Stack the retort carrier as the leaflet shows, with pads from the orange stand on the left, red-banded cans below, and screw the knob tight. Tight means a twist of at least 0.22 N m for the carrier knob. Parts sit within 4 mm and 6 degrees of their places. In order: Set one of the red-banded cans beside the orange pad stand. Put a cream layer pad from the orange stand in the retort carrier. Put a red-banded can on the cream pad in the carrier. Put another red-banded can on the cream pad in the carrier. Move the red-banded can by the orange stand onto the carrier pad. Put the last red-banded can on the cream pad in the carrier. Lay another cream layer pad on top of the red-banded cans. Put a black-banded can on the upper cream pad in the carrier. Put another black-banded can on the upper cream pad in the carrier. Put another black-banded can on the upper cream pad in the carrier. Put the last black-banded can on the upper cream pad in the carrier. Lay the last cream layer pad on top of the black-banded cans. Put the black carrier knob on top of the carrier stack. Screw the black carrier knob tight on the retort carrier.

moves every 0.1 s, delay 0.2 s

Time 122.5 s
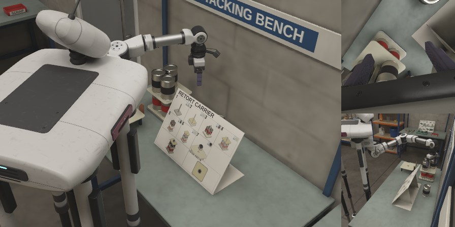C537 R534740640502600506505506400096e445689612

R534532469499507506500
R534534472498506505500
R532536473498505505500
R528537476498503505500
R523537480499502504500
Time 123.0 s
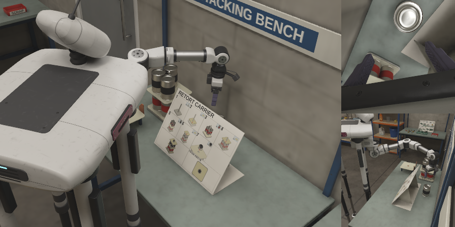C537 R552757624492600503490502401096e466697609

R515532487499501503500
R507523493
R502512498
hold
hold
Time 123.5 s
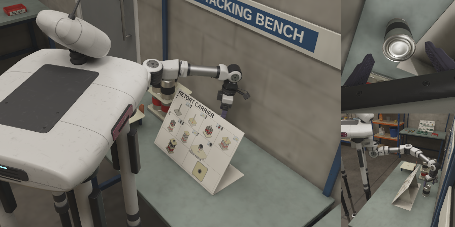C537 R561773616486599501488499401096e480707604

hold
R496510501
R492522501
R491529501
R493529501501501499500
R495524501
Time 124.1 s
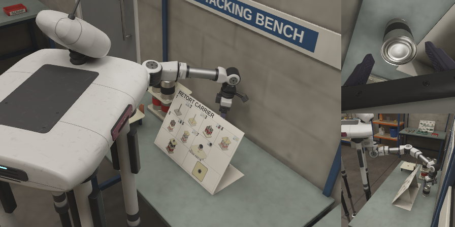C537 R559778616486599501488500401096e479709605

R497518500500500500500
R498510500
hold
hold
R500500500500500500460
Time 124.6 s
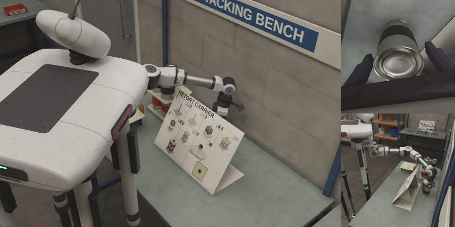C537 R557790616486599502487500401096e477714606

R500500500500500500460
R500500500500500500460
hold
R500500500500500500460
R500500500500500500490
R500500500500500500490
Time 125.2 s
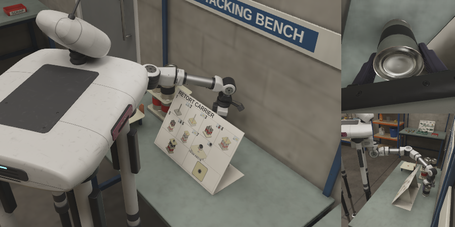C537 R557790616486599502487500401073e477714607

R500500500500500500490
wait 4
R500487500
R499473500
R498460503
R494454507
R488453514
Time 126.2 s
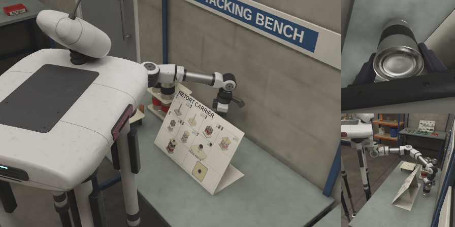C537 R557783616486599502487500401073e476712607

R482456519
R477459524
R475461528
R474464531
R473467532
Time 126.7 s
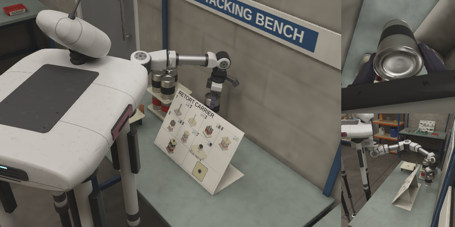C537 R549761625487599502487500401073e468700609

R473471535
R472476537
R472482540
R471488543
R471495544
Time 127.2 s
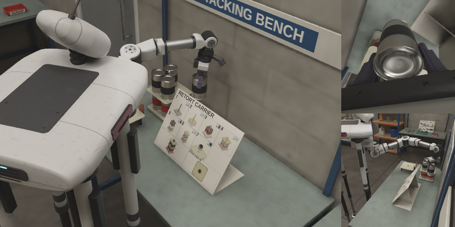C537 R533744645487599502487500401073e458692610

R472500543
R475506538
R478512530
R483518519
R487522509
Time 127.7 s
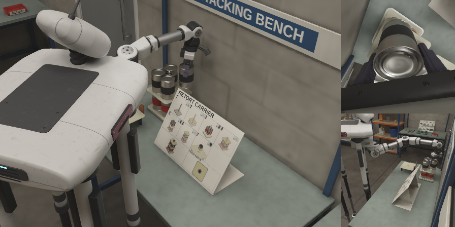C537 R518745667487599501487500401073e455694612

R490521503
R493517501
R496509500
hold
hold
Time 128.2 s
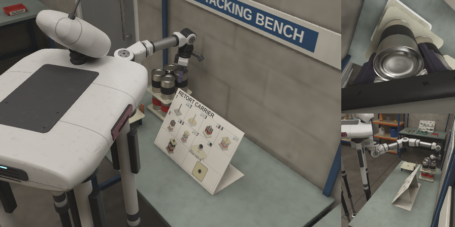C537 R513755671486599502487500401073e450699614

hold
R498501500
R497503501499500499500
R497503501
R499503500500500500523
R500502499
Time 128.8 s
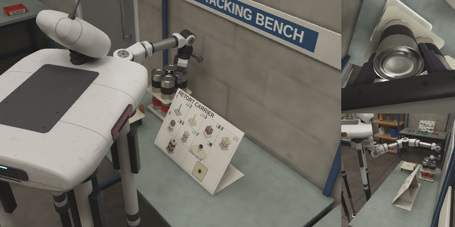C537 R512757671487599501487500401073e449700614

hold
hold
hold
hold
hold
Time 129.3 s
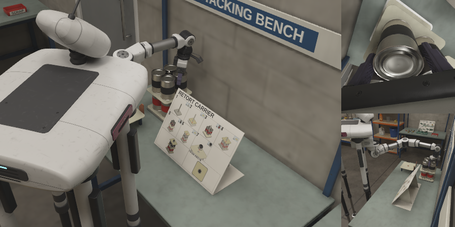C537 R512758671487599502487500401091e449701614

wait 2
R501487500
R503473500
R502464498501499499500
R498463497503499497500
R489466496508501492500
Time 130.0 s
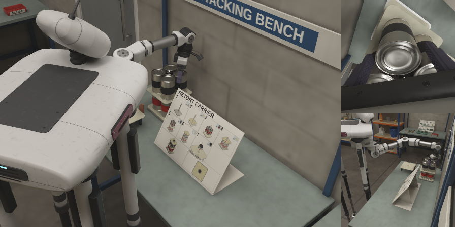C537 R512754671487599501487500401096e450698614

R481470493513503486500
R473475489516508482500
R469479486517514481500
R470485485515520481500
R472490484512524482500e423527479
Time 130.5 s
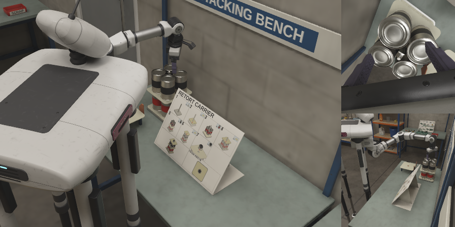C537 R505735668506598519484520403096e424687611

R472492484509526483500e434538479
R472493483506527484500
R471495481502529486500
R469497480499530489500
R466498478494531492500
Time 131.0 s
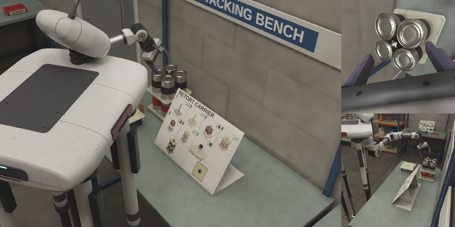C537 R491729660543585529460547421096e385700600

R466498477491529494500
R478499485494519497500e494504495
R492500494e494483494
Re495474494
R500500500499500500500e496472493
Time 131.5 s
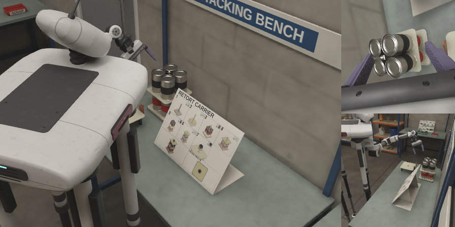C537 R473727649564577493433551447096e376715594

R494500497496502500460e497474493
R475502486488509502460e497490495
R458502476480513503460e497502498
R452504473474506504500e492499492
R455505474471497506500e489497488
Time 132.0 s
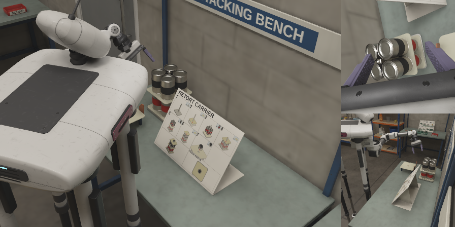C537 R471728647563577487430548447096e373703590

R462505478472489506460e487499486
R469505482473484504472e483503481
R473505486473482503500
R477505489474480502500
R480506491476479501500
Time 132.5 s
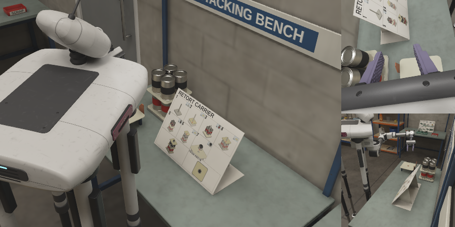C537 R447730634561564453433510427056e367703583

R481507491477479500500
R482507492477479498500
R483507494477478497500
R484507495477478497500
R484508496477478497500
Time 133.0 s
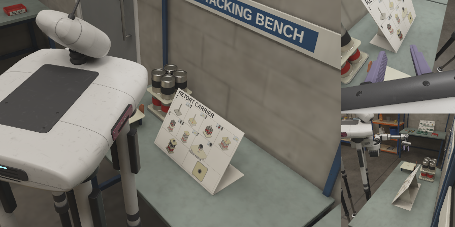C537 R436734628579542456465472411044e357709570

R485509496477478496500
R485510497478478495500
R485512498478478495500
R484513498478478494500
R484514498478478493500e492504461
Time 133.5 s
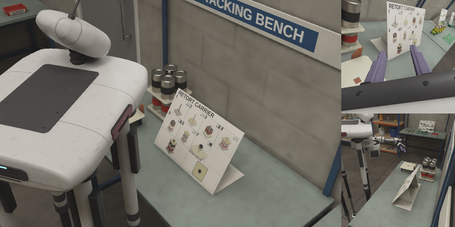C537 R427738626596521479497436423044e349714551

R483516498478478492500
R483518499479478492500
R482521499479478491500
R481525499478479490500
R481529499478481490500e501505472
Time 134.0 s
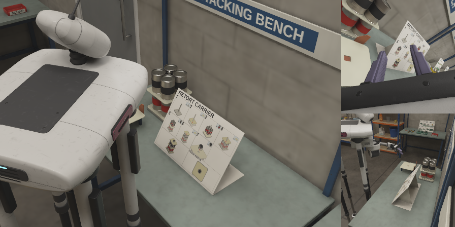C537 R419746625599506515512410459044e345718531

R483534499480484490500e501501483
R486536499484488491500e501501494
R492531501491493495500e501511500
R498523501e501514502
R501511501500500500500e500507501
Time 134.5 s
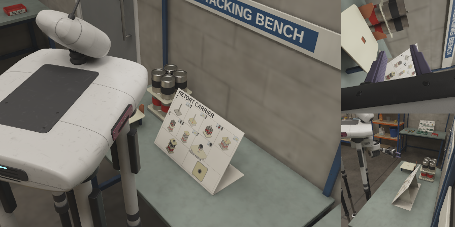C537 R410763624589500545501400498044e346721519

hold
R500500500
hold
R500504499500500500496
R500516496
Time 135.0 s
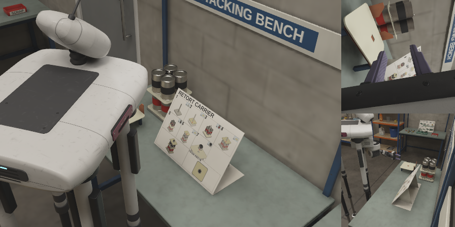C537 R409769624588499547499400500044e346725519

R500529494
R502537494500500500506
R506538495
R511531499
R515522503
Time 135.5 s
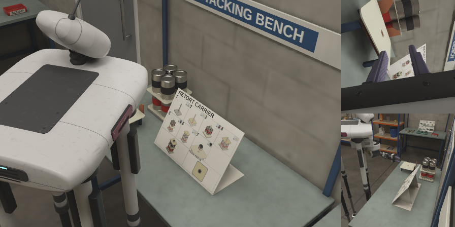C537 R409779622588499547499400500040e347732519

R517512506
R517505508
R516501508e500501511
R513500507e500500510
R507501504e500500504
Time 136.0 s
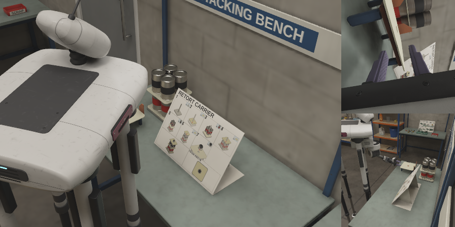C537 R417790624589499547499400500040e349741523

Re501503501
hold
R500499500500500500460
hold
hold
